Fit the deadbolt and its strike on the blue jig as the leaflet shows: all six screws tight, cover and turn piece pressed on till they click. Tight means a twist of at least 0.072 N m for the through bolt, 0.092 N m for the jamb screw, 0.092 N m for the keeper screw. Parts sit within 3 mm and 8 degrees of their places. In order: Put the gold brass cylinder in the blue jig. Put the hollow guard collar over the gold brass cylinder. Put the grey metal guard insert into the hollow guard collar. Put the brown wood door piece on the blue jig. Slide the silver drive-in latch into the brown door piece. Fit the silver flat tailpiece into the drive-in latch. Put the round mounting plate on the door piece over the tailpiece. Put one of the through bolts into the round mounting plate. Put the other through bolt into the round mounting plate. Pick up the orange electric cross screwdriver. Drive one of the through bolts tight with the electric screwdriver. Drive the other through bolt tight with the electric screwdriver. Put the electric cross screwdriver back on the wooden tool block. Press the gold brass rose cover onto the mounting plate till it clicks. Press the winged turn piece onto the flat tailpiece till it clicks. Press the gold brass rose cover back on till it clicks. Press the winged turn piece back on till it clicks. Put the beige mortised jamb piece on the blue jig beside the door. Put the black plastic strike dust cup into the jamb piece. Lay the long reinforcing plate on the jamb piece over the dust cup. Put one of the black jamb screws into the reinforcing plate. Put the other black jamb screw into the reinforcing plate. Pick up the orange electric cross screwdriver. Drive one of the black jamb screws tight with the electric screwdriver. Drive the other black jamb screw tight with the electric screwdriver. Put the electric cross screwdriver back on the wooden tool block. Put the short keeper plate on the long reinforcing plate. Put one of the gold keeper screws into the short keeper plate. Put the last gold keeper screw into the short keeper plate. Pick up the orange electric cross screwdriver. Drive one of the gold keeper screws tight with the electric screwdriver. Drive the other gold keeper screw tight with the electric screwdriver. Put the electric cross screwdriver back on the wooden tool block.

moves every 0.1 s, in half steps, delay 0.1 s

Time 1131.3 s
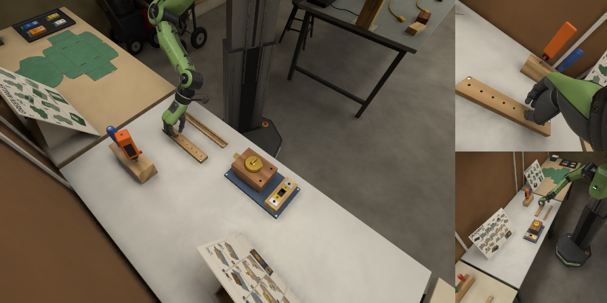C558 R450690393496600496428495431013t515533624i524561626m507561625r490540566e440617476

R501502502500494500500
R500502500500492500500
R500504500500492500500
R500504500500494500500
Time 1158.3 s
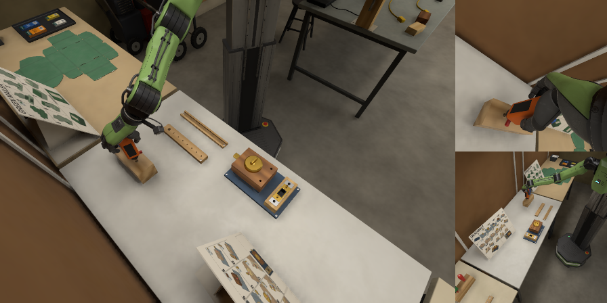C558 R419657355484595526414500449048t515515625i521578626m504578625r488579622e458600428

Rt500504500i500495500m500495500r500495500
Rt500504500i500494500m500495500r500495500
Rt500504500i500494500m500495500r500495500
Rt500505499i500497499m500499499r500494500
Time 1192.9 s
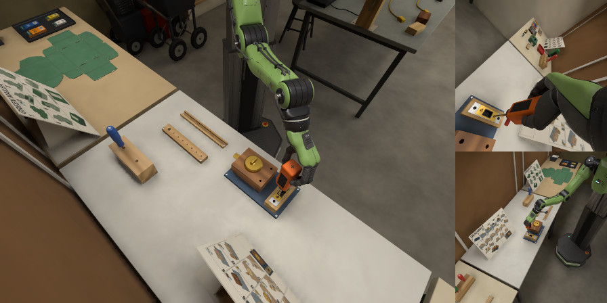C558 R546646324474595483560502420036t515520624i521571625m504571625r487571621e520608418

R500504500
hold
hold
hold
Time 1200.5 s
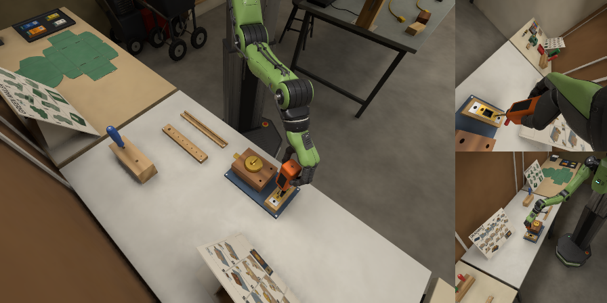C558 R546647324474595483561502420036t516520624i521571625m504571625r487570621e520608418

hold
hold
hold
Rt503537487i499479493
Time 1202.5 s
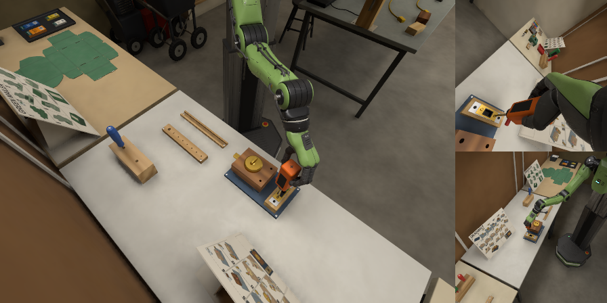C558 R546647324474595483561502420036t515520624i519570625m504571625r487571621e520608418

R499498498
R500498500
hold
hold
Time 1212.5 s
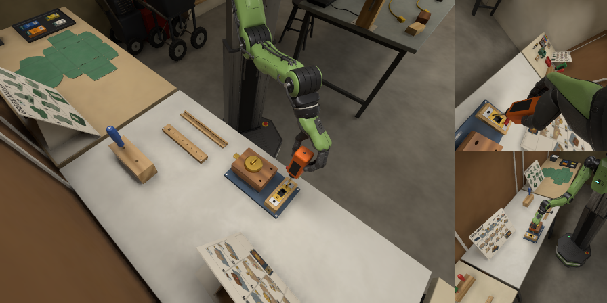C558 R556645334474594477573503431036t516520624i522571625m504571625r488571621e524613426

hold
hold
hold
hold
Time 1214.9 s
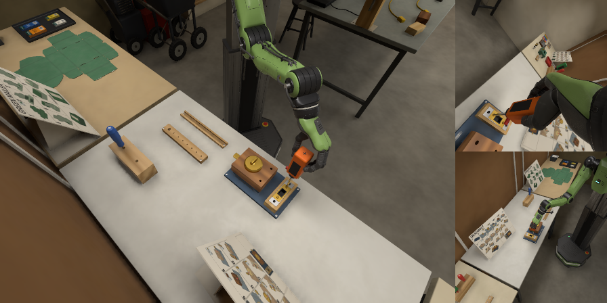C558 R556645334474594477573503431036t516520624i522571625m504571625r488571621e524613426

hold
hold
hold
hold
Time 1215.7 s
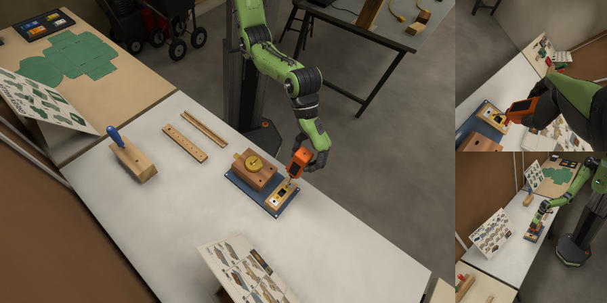C558 R556645334474594477573503431036t516520624i522571625m504571625r488571621e524613426

hold
hold
hold
hold
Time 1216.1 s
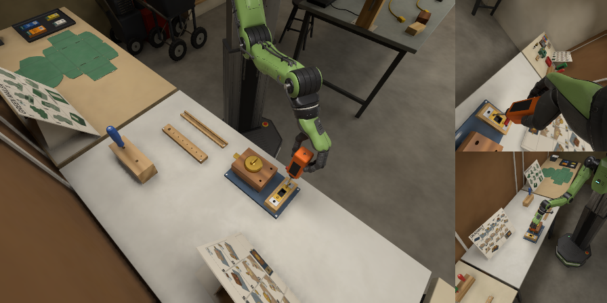C558 R556645334474594477573503431036t516520624i522571625m504571625r488571621e524613426

hold
hold
hold
hold
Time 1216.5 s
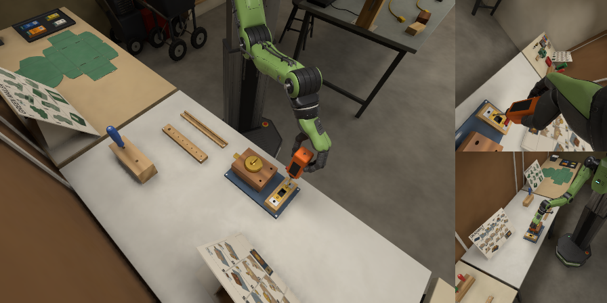C558 R556645334474594477573503431036t516520624i522571625m504571625r488571621e524613426

hold
hold
hold
hold
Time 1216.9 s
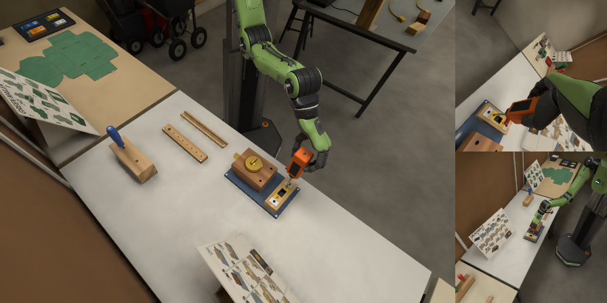C558 R556645334474594477573504431036t516520624i522571625m504571625r488571621e524613426

Rt502537487i498480494r501493498
hold
hold
hold
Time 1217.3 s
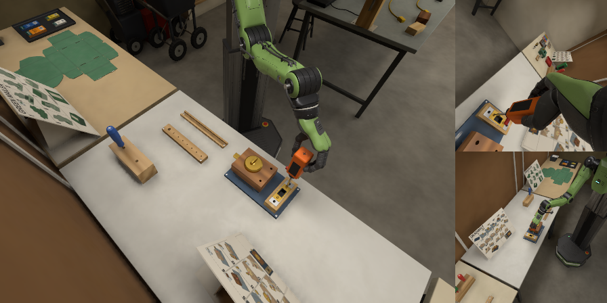C558 R556646334474594478573504431036t516520624i520571625m504571625r488570621e524613426

hold
hold
hold
hold
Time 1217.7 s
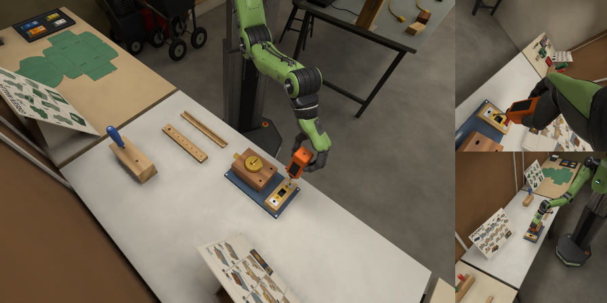C558 R556646334474594478572504431036t516520624i520571625m504571625r488570621e524613426

hold
hold
hold
hold
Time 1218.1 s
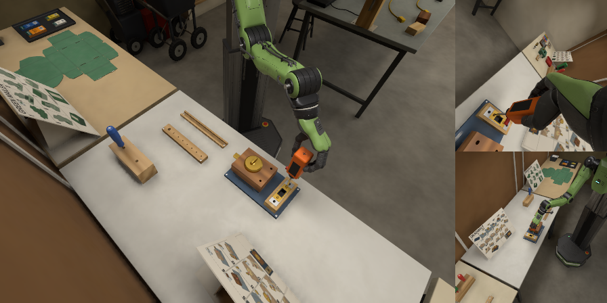C558 R556646334474594478572504431036t516520624i520571625m504571625r488570621e524613426

hold
R499502498
hold
Rt501537487m500491497
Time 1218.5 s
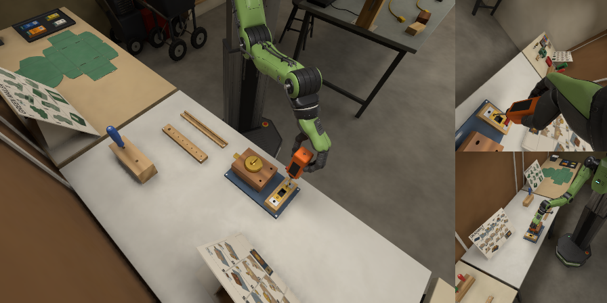C558 R556646334474594478572504431036t516520624i520571625m504571625r488570621e524613426

hold
hold
hold
hold
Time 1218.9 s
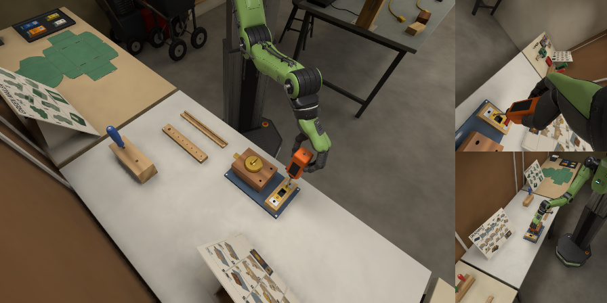C558 R555646334474594478572504431036t515520624i520571625m504571625r488570621e524613426

hold
hold
hold
R500502500
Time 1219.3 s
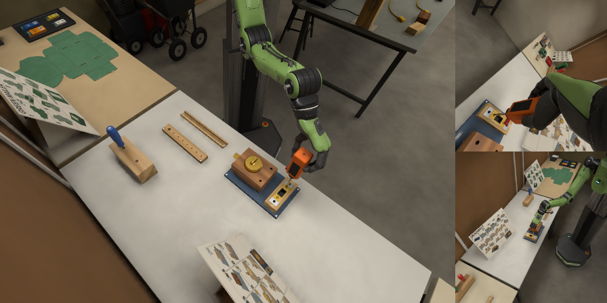C558 R555646334474594478572504431036t515520624i520571625m504571625r488570621e524613426

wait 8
R497504499
hold
hold
R500504500500500500500
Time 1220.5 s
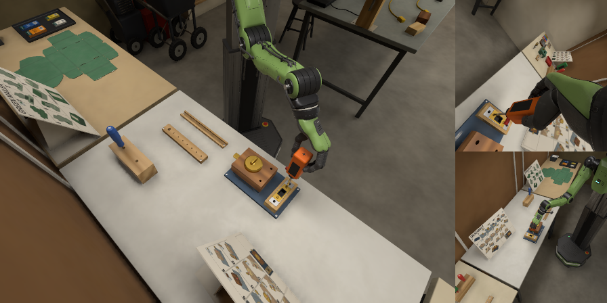C558 R555646334474594477572504431036t515520624i520571625m504571625r488570621e524613426

hold
hold
hold
hold
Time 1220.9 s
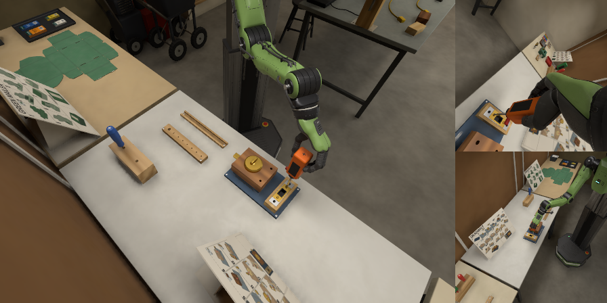C558 R555646334474594477572504431036t515520624i520571625m504571625r488570621e524613426

Rt501537487i501480495r500494498
hold
hold
hold
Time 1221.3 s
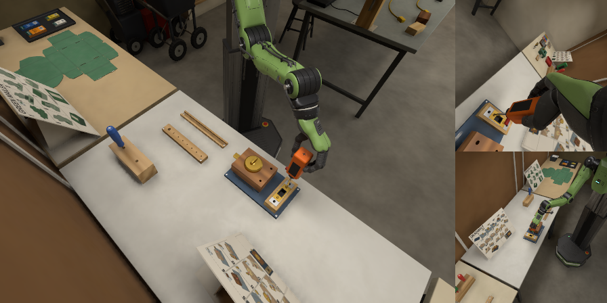C558 R555646334474594477572503431036t515520624i521571625m504571625r488571621e524613426

hold
R497502499
hold
hold
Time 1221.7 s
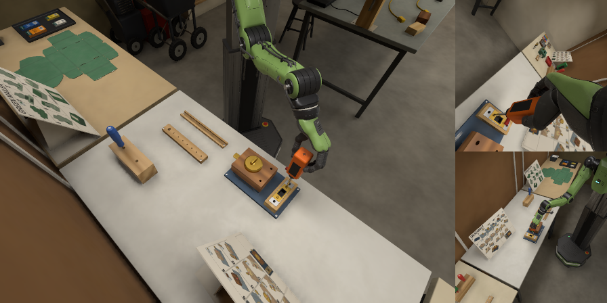C558 R555646334474594477572503431036t515520624i522571625m504571625r488571621e524613426

hold
R499502498
hold
hold
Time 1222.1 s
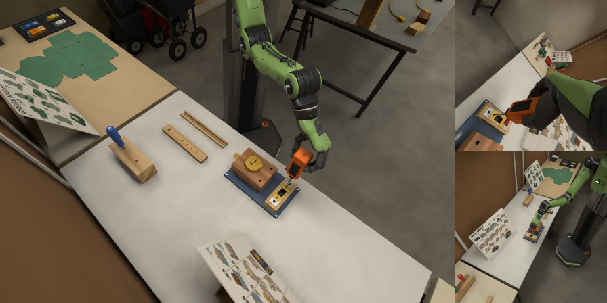C558 R556646334474594477572503431036t515520624i522571625m504571625r488571621e524613426

hold
hold
R498502501
hold
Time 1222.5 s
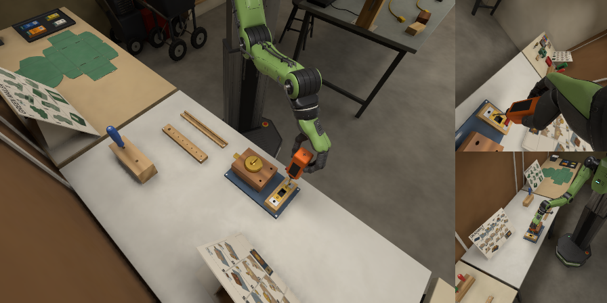C558 R556646334474594477572504431036t515520624i522571625m504571625r488571621e524613426

hold
R497502499
hold
hold
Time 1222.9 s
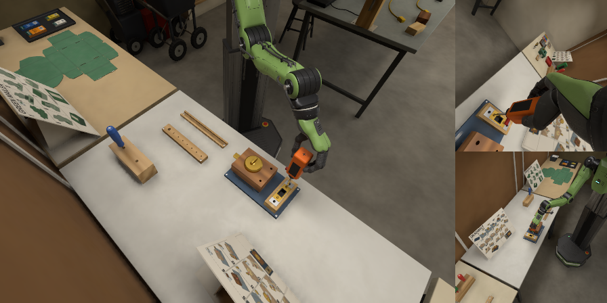C558 R555646334474594477572503431036t515520624i522571625m504571625r488571621e524613426

R497504499
hold
hold
hold
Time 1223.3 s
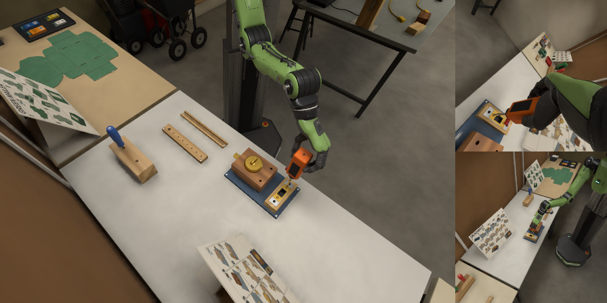C558 R555646334474594477572503431036t515520624i522571625m504571625r488571621e524613426

hold
hold
hold
Rt503537487r500494498
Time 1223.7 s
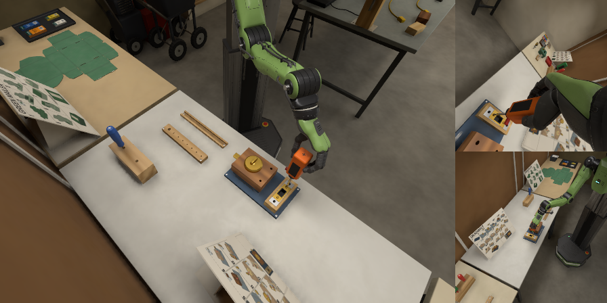C558 R555646334474594477572503431036t515520624i522571625m504571625r488571621e524613426

hold
hold
hold
hold
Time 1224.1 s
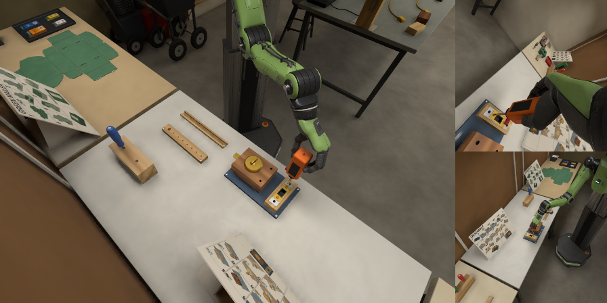C558 R555646334474594477572503431036t515520624i522571625m504571625r487571621e524613426

hold
hold
hold
hold
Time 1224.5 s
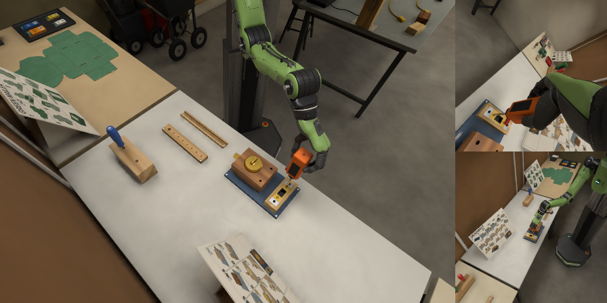C558 R555646334474594477572503431036t515520624i522571625m504571625r487571621e524613426

hold
hold
hold
hold
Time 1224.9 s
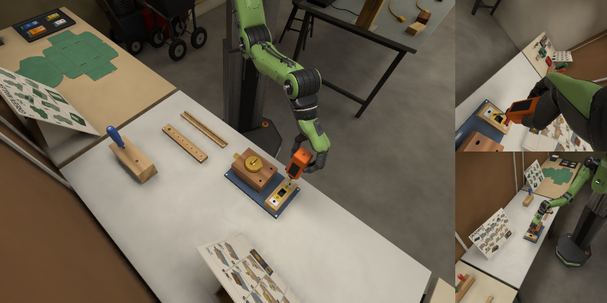C558 R555646334474594477572503431036t515520624i522571625m504571625r487571621e524613426

hold
hold
R497502499
hold
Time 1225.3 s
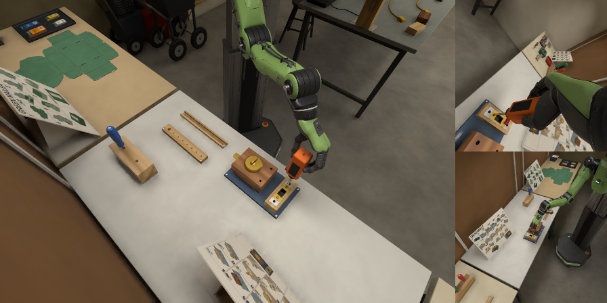C558 R555646334474594477572504431036t515520624i522571625m504571625r487571621e524613426

hold
hold
hold
hold
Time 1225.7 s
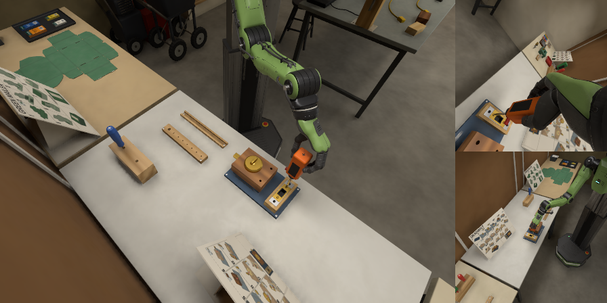C558 R555647334474594477572504431036t515520624i522571625m504571625r487571621e524613426

hold
hold
hold
hold
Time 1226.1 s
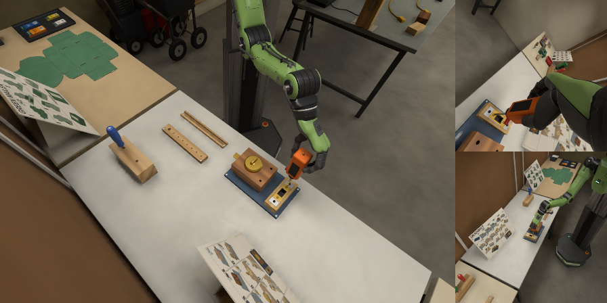C558 R555647334474594477572504431036t515520624i522571625m504571625r487571621e524613426

hold
hold
hold
hold
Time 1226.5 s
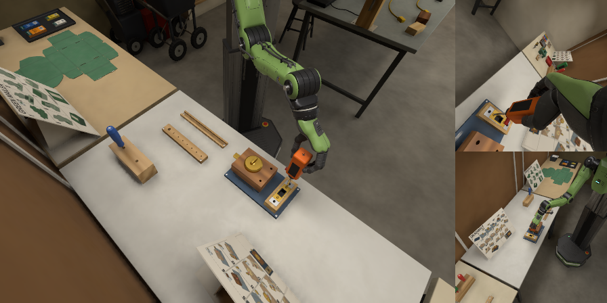C558 R555647334474594477572504431036t515520624i522571625m504571625r487571621e524613426

hold
hold
R498502501
hold
R497504499
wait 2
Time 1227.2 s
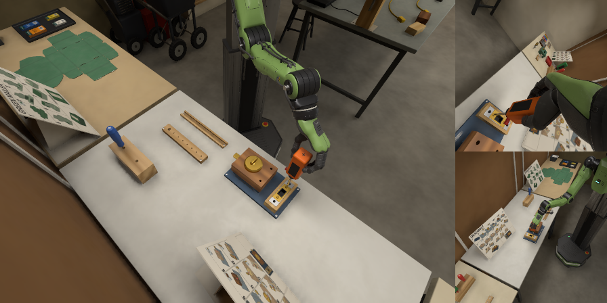C558 R555647334474594477572503431036t515520624i522571625m504571625r487571621e524613426

hold
R497506499
hold
hold
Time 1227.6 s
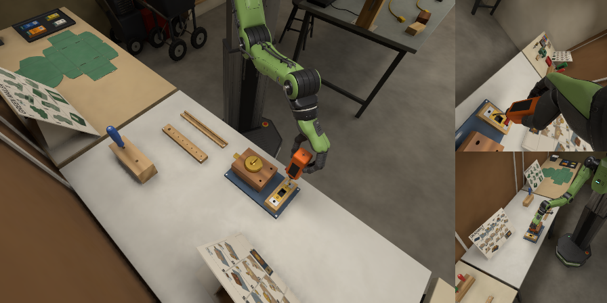C558 R555647334474594477572503431036t515520624i522571625m504571625r487571621e524613426

hold
hold
Ri499480494r501495499
hold
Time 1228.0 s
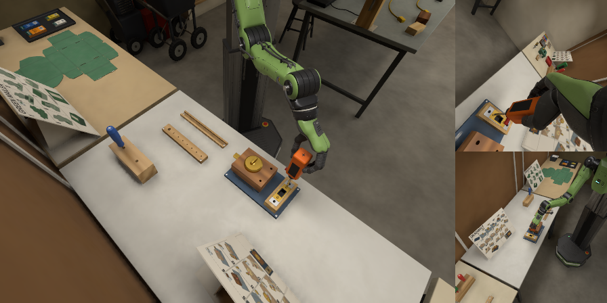C558 R555647334474594477572503431036t515520624i522571625m504571625r487571621e524613426

R497506499
hold
hold
hold
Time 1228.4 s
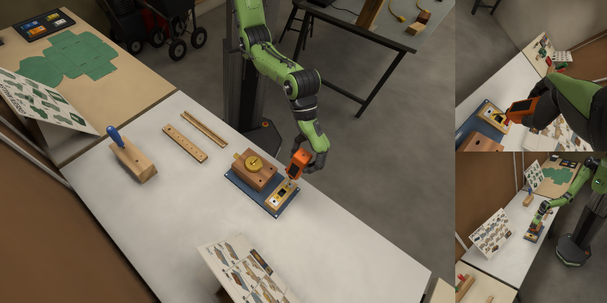C558 R555647334474594477572503431036t515520624i521571625m504571625r488571621e524613426

hold
hold
hold
R497506499
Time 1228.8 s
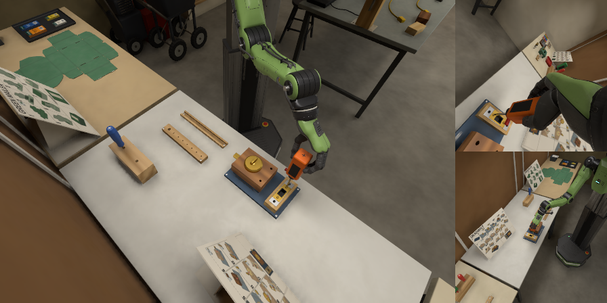C558 R555647334474594477573503431036t513520624i521571625m504572625r488572621e524613426

Rt506537487
R496508499
hold
R496512499
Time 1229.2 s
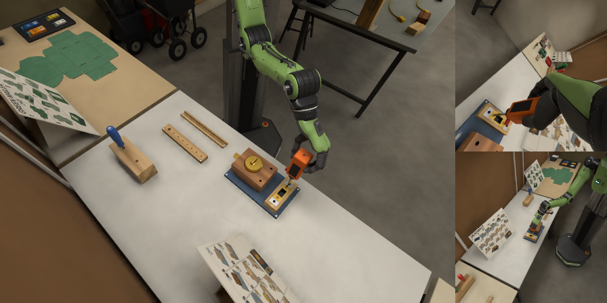C558 R555647334474594477573503431036t515520624i521571625m504571625r488571621e524613426

hold
hold
hold
hold
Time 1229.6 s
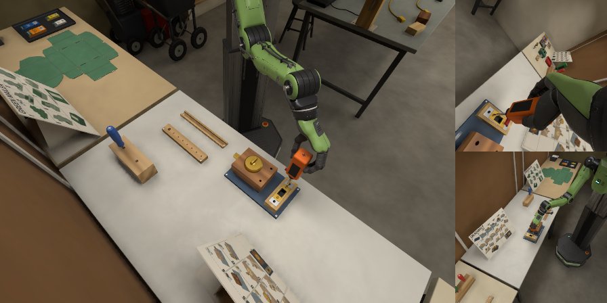C558 R555647334474594477573503431036t514520624i521570625m504571625r488572621e524613426

hold
Rt506537487
hold
hold
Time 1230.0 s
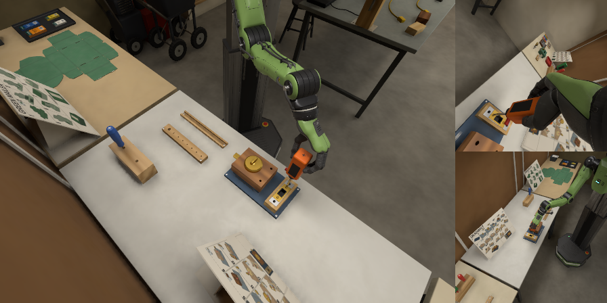C558 R555647334474594477573503431036t515520624i521571625m504571625r488571621e524613426

hold
hold
Rt508538487
hold
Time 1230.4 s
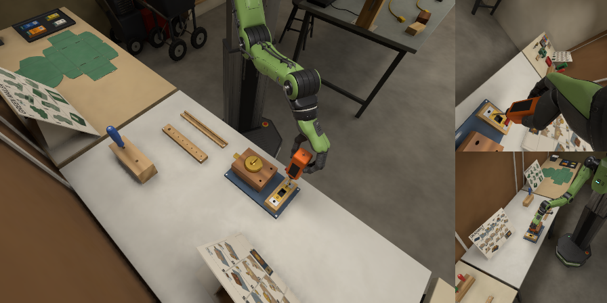C558 R555647334474594477573503431036t516520624i521571625m504571625r488571621e524613426

hold
hold
hold
hold
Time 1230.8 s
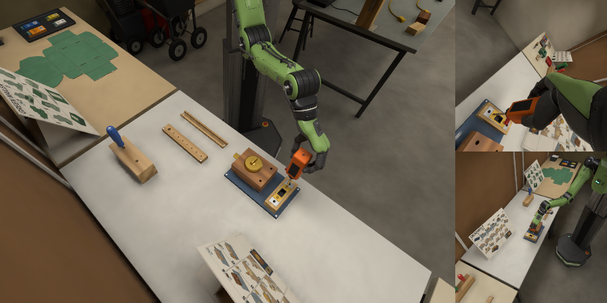C558 R555647334474594477573503431036t516520624i521571625m504571625r488571621e524613426

hold
hold
hold
hold
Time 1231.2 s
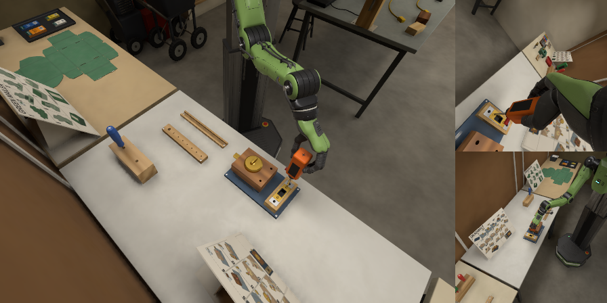C558 R555647334474594477573504431036t517520624i521571625m504571625r488571621e524613426

hold
hold
hold
hold
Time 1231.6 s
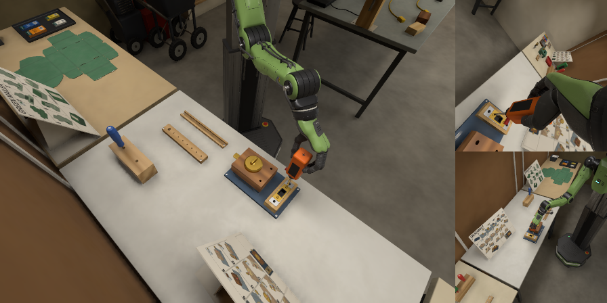C558 R555647334474594477573503431036t516520624i521571625m504571625r488571621e524613426

hold
hold
hold
hold
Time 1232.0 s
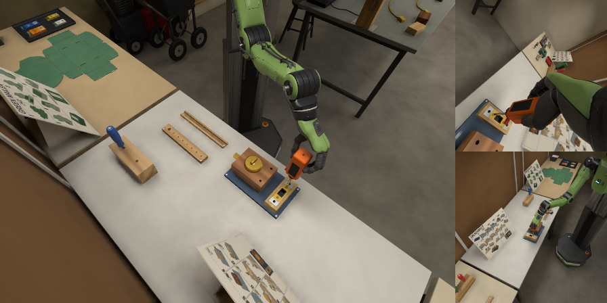C558 R555647334474594477573503431036t516520624i521571625m504571625r488571621e524613426

hold
hold
hold
hold
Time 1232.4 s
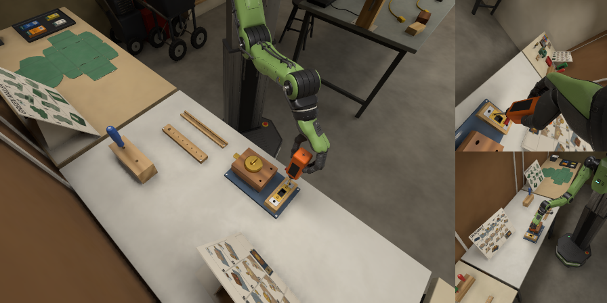C558 R555647334474594477573504431036t517520624i521571625m504571625r488571621e524613426

hold
hold
hold
hold
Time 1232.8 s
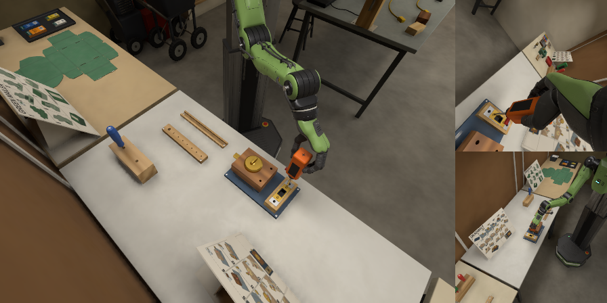C558 R555647334474594477573504431036t517520624i521571625m504571625r488571621e524613426

Rt503537486m500491498
hold
hold
hold
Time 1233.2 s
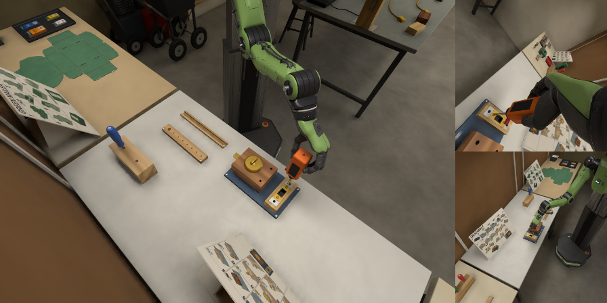C558 R555647334474594477573503431036t516521624i521571625m504572625r488571621e524613426

hold
R499506498
R497502499
R497500499
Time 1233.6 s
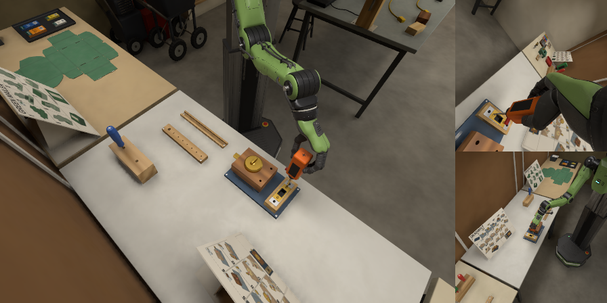C558 R555647334474594477573503431036t516521624i521571625m504572625r488571621e524613426

R499498498
R499496498
hold
hold
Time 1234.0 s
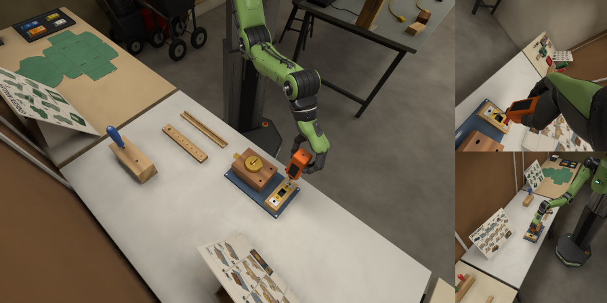C558 R555647334474594478572504431036t517521624i521572625m504572625r488571621e524613426

R500500500
R500504500t502536487i499478493r500495499
R500508500
R500512500
hold
R498512501
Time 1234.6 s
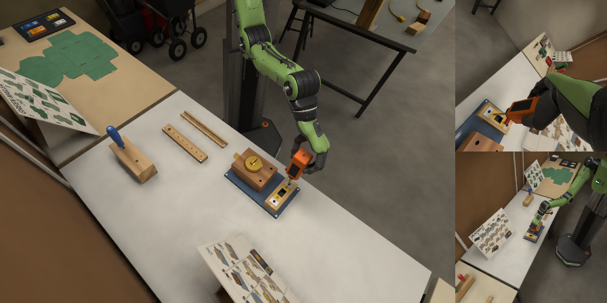C558 R555647334474594477573503431036t516521624i521571625m504572625r488571621e524613426

hold
Ri499481494m501490497
hold
hold
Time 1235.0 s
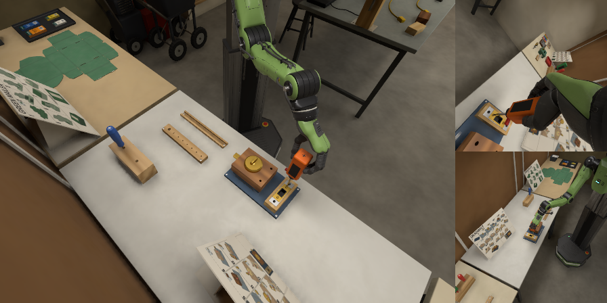C558 R555647334474594477573503431036t515520624i521571625m504572625r488572621e524613426

R498512501
hold
hold
hold
